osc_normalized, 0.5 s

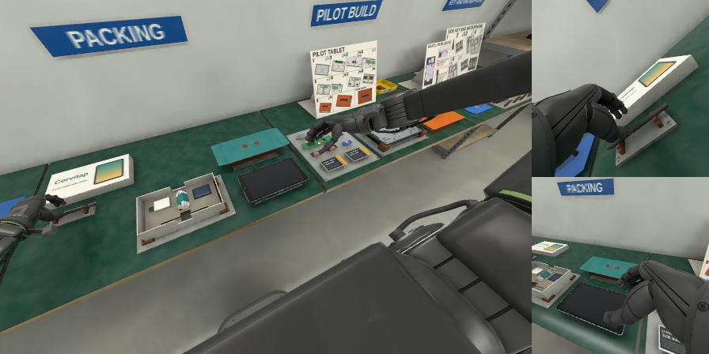R 422 -332 191, 0 65 -76, 100 0 0, 50, tips 13 8 105, 18 71 106, 3 71 105, -10 71 102, -23 73 92. L 624 415 52, 46 0 -89, -89 0 -46, 20, tips 13 -23 105, 20 -56 106, 5 -55 105, -8 -34 55, -18 -33 50. Base. Camera 122 -32 524, 58 -27 -77, -43 -91 0

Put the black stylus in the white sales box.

[0.000, -0.003, 0.002, 0.000, 0.000, 0.000, -0.24, 0.000, 0.000, 0.000, 0.000, 0.000, 0.000, 0.000, 0.000, 0.000, 0.000, 0.000, 0.000, 0.000, 0.000, 0.000, 0.022, 0.002, -0.138, 0.013, -0.005, 0.000, 0.49, 0.000, 0.000, 0.000, 0.000, 0.000, 0.000, 0.000, 0.000, 0.000, 0.000, 0.000, 0.000, 0.000, 0.000, 0.000, 0.000, 0.000, 0.000]
